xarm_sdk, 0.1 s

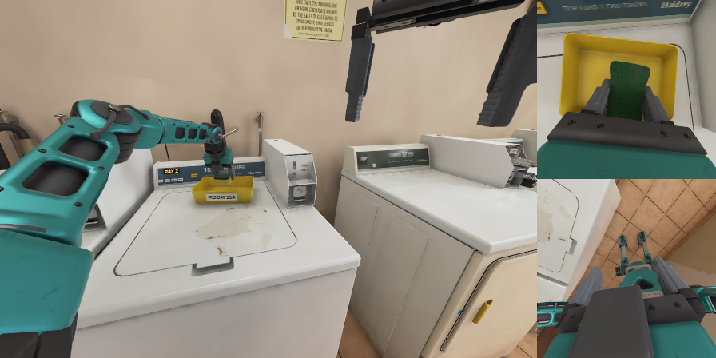R 345 37 1268, 0 0 -100, 0 -100 0, 94. L 595 583 1017, 43 25 -87, 50 -87 0, 55. Camera 118 51 1268, 78 52 -36, 55 -83 0
right.set_servo_cartesian([344.8, 36.6, 1267.8, -179.9, -0.1, 0.0])
right.set_gripper_position(850)
left.set_servo_cartesian([595.4, 582.9, 1017.2, 179.8, -29.9, 29.9])
left.set_gripper_position(493)

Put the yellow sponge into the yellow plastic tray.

right.set_servo_cartesian([344.6, 36.6, 1267.9, -179.9, -0.1, 0.0])
left.set_servo_cartesian([604.1, 595.1, 1014.2, 180.3, -29.9, 34.1])
left.set_gripper_position(481)
